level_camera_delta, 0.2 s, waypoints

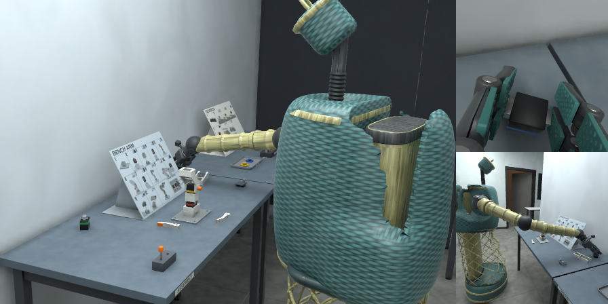R -239 711 2448, -44 64 63, 82 0 57, 45. Base. Camera 764, 1 25 97, 100 -3 0

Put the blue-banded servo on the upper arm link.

R506457484499499500490 B500500500
